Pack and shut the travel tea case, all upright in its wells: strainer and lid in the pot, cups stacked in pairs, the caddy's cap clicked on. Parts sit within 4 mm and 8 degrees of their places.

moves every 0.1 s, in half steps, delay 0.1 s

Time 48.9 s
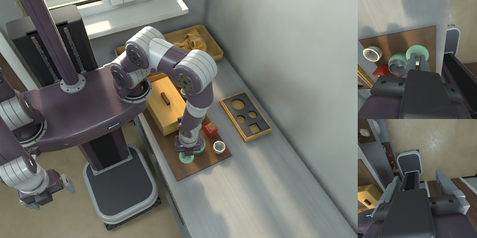C559 R412704304500600500411500454094e389592341 L514753363501600500400501490013e513626365

L544478570
L542504568
L532520551
L520528528
L509528509
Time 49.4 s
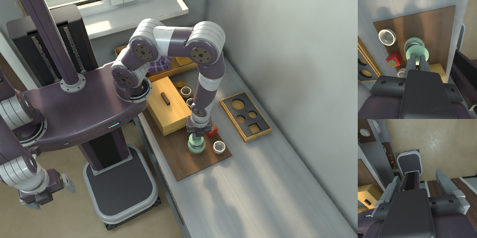C559 R412704304500600500411500454094e389593341 L525749380500600500400500490013e520622381

L502522502
L498514502
hold
hold
hold
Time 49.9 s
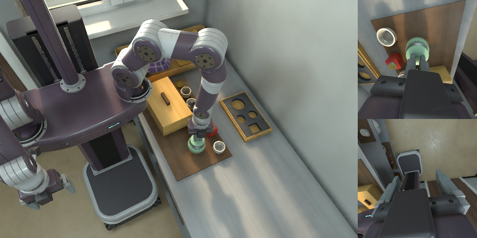C559 R412704304500600500411500454094e389592341 L526755381500600500400500490013e523628382

L498498500
L500500502
L500504504
L500508504
L498510502
L498510502
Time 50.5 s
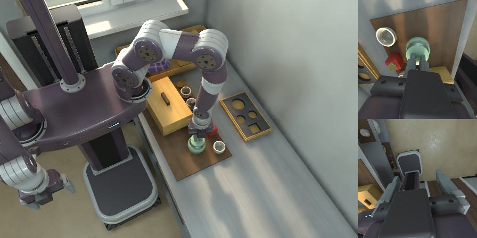C559 R412704304500600500411500454094e389593341 L526756382500600500400500490013e524629382

L498510502
L498506502
L498498500
L498500500
hold
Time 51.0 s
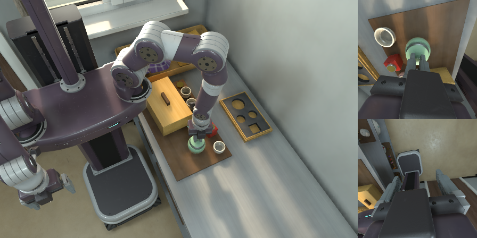C559 R412704304500600500411500454094e389593341 L526758382500600500401500490013e525631382

hold
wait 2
L498500500500500500540
L498500500500500500540
L498500500500500500540
L498500502500500500540
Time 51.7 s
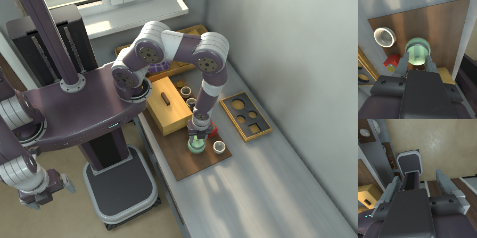C559 R412704304500600500411500454094e389593341 L526758382500600500401500490053e525631382

L498498502500500500540
hold
hold
L498488500
L498474498
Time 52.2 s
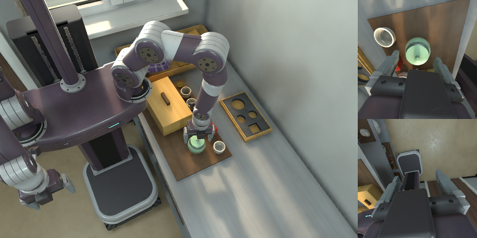C559 R412704304500600500411500454094e389593341 L526758382500600500401500490093e525631382

L498464498
L496458500
hold
Re500502500 L498504502e512506495
L498514502e519514494
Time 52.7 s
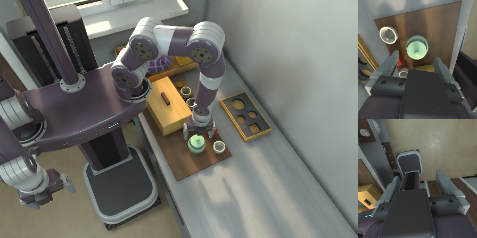C559 R412704304500600500411500454094e389593341 L526750382500600500401500490093e520623383

L500508500
hold
hold
hold
hold
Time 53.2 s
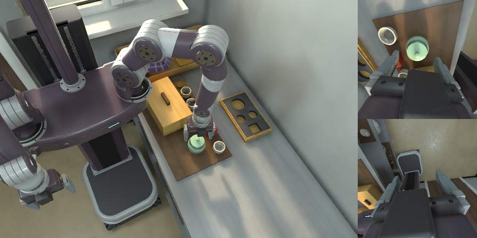C559 R412704304500600500411500454094e389593341 L526753382500600500401500490093e523625382

L498514498
L498530496
L500542498
L502548500
L502546500
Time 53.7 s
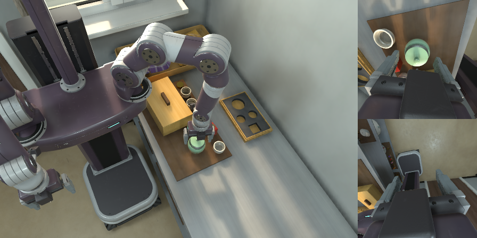C559 R412704304500600500411500454094e389592341 L526759381500600500401500490093e526631381

L500544500
L498534500
L496522500
L496512500
hold
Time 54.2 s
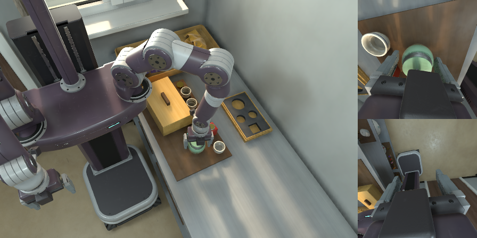C559 R412704304500600500411500454094e389592341 L527770381500600500401500490093e530643380

hold
hold
L498498502500500498474
hold
L500498500
hold
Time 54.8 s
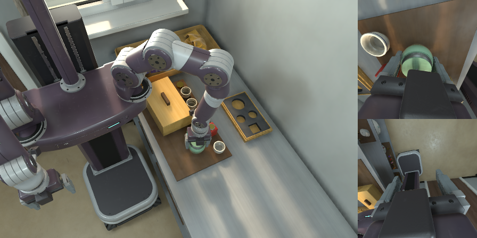C559 R412704304500600500411500454094e389593341 L526770381501600500401501490078e530643380

L500488500
L498472500
L503452506
L513432515500498500500
L525428532500496502500
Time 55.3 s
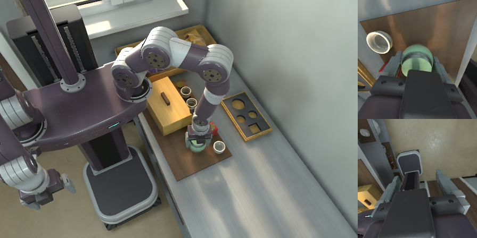C559 R412704304500600500411500454094e389593341 L527765381501600500401501490078e528638381

L538438550500494502500
L552450565500494500500
L566464574500492500500
L573478579500492500500
L575490583500492498500
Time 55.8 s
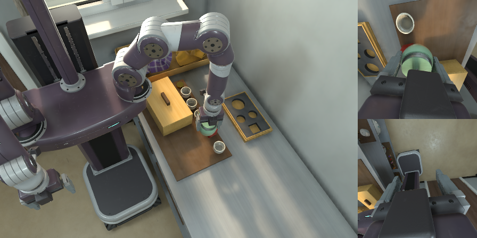C559 R412704304500600500411500454094e389593341 L539750395500600500401500485078e526624396

L571500585502492498500
L571506585502492498500
L571506583502492498500
L571506581502492498500
L571506579502492498500
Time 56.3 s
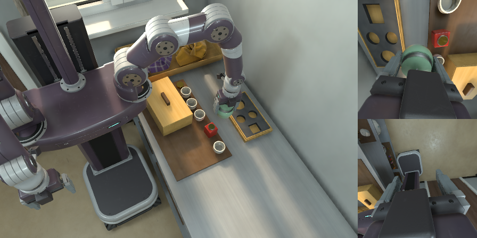C559 R412704304500600500411500454094e389593341 L560751418500600500403500478078e531630412

L573506581502492498500
L568514574498492498500
L556528565494492495500
L540538548492496495500
L522542524492498495500
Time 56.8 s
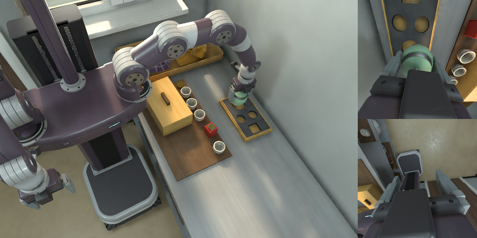C559 R412704304500600500411500454094e389593341 L578755438500600497404500470078e535645424

L507536509491498493500
L502526500491498493500
L500512498492500495500
L498502498
hold
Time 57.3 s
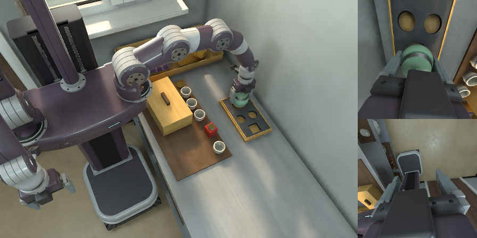C559 R412704304500600500411500454094e389593341 L582764441504599489405501469078e536656429

hold
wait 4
L496496498
hold
hold
L498496500
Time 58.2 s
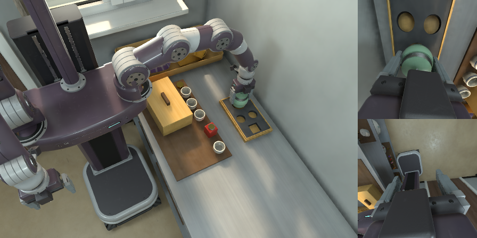C559 R412704304500600500411500454094e389593341 L581765440505599489405501470078e536656429

hold
L498498500
L498502500
L498506502
L498508502498500500500
L498504502
L498500502
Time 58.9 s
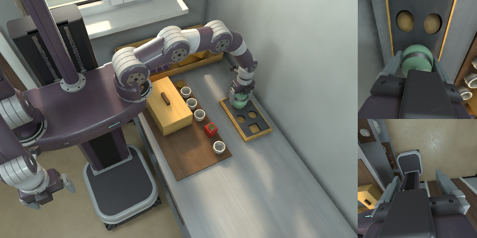C559 R412704304500600500411500454094e389593341 L581767441504599488405500470078e536658430

L496502502502500500500
L498506500504500500500
L498506496508500503500
L500504496512500505500
L500504496512500503500
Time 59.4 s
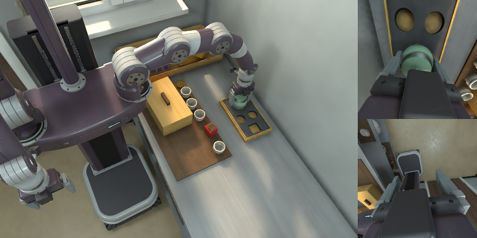C559 R412704304500600500411500454094e389593341 L581769441503600492405500470078e537659429

L500504496510500501500
L498504498508500503500
L498502500
L498500500502500500500
hold
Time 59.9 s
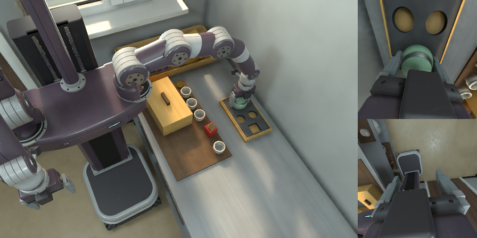C559 R412704304500600500411500454094e389593341 L582770440500600499405500469078e538661425

hold
L498500500500500500514
L498500500500500500513
hold
hold
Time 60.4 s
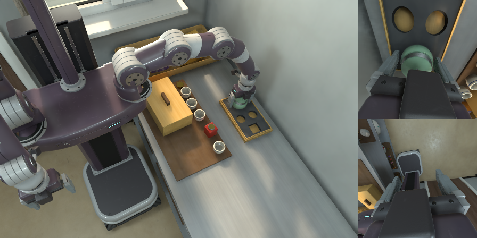C559 R412704304500600500411500454094e389593341 L582771440501600500405501470092e538661425

L498490500
L496474500
L496452500
L496428500
L496410502500498500500
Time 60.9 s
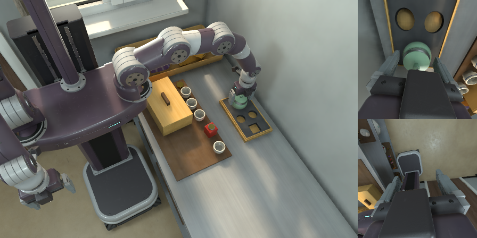C559 R412704304500600500411500454094e389593341 L581763440501600500405501470091e537656425

L493402505500496500500
L489400507500494502500
L481396508498490502500
L467404513498484502500
L448426521500476502500
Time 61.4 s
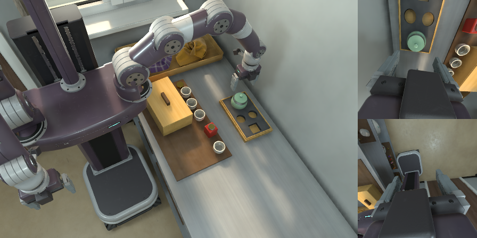C559 R412704304500600500411500454094e389593341 L578737442502600500407501463091e531634424

L435456528500468502500
L429494532500464502500
L427518534500464502500
L423524529500464502500
L416524523500464502500
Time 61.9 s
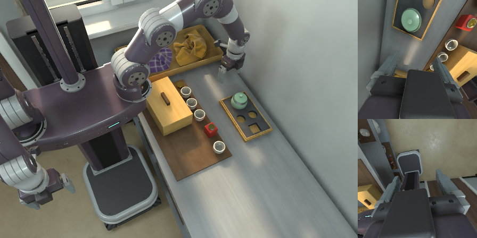C559 R412704304500600500411500454094e389593341 L560732450501600500423501436091e521622429

L408524518500464502500
L402524513502464502500
L399522509502466502500
L397522507500466500500
L399526505500468500500
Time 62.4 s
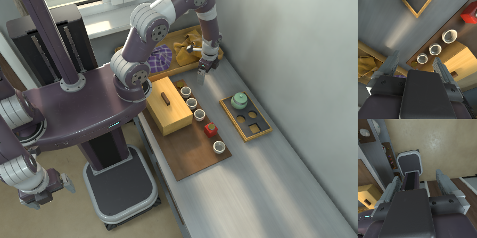C559 R412704304500600500411500454094e389593341 L534739454501600500449501414091e512619435

L409534504500472502500
L427546504500476502500
L450550501502484502500
L476544500
L492532497500498500500
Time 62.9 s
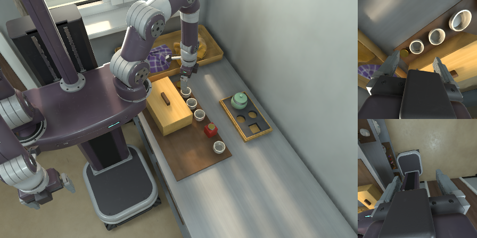C559 R412704304500600500411500454094e389593341 L515751455500600500468500405091e506624444

L498514498
hold
hold
L498498498500500500477
hold
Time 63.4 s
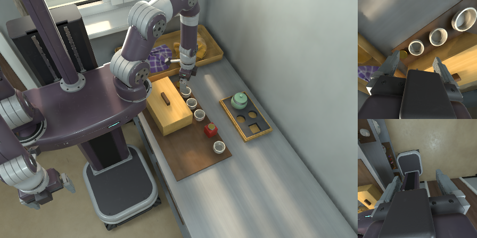C559 R412704304500600500411500454094e389593341 L515754455500600500469500405091e507628446

hold
hold
hold
Re500502500 L498512500e513510513
L500528500
L502540502
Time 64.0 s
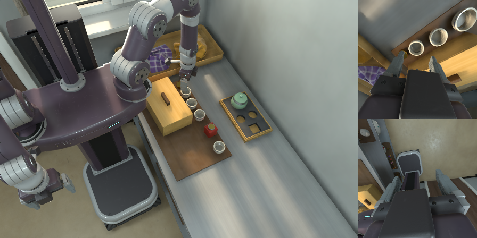C559 R412704304500600500411500454094e389593341 L515755455500600500469500405068e508629447

L504546500
L504546500
L500542500
L498534500
L498524498
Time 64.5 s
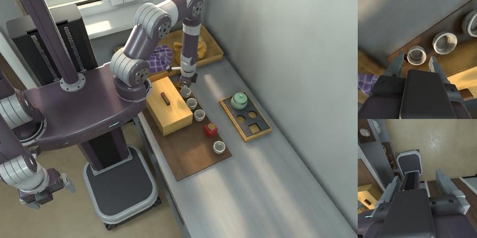C559 R412704304500600500411500454094e389593341 L516768456500600500469500405068e511641450

L498514498
hold
hold
Re500498500 L498498498500500500473e493500493
hold
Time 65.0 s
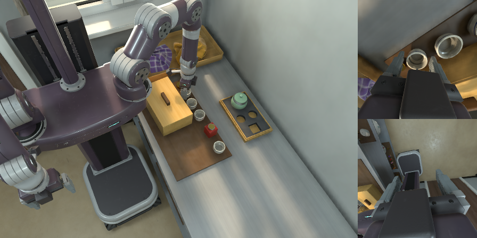C559 R412704304500600500411500454094e389593341 L516772456500600500469500405068e510645450

hold
hold
hold
L498484500
Re500502500 L500466498e506468505
Re500504500 L517452493500498500500e514454495
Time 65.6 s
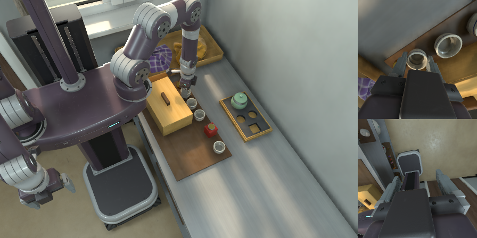C559 R412704304500600500411500454094e389593341 L516770456500600500469500405052e509644449

Re500504502 L537446487500496500500e526450482
L560450477500494500500
L579458469500492500500
L589466466500490500500
L596466462500490500500
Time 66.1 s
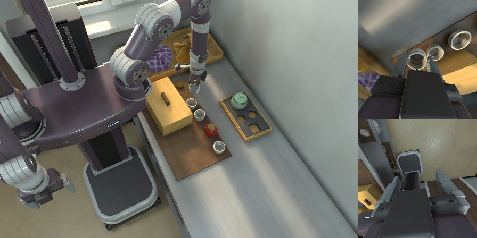C559 R412704304500600500411500454094e389593341 L528758452500600501473501404052e517632442

L596470462498490498500
L592474464498490498500
L594476464498490498500
L598474465500490500500
L595478466500490500500
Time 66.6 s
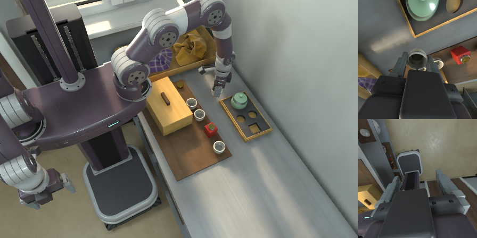C559 R412704304500600500411500454094e389593341 L551751443500600501482501402052e526630429

L595484466500488498500
L595490466498488498500
L598496465498490498500
L592512464500490498500
L581530465500490498500
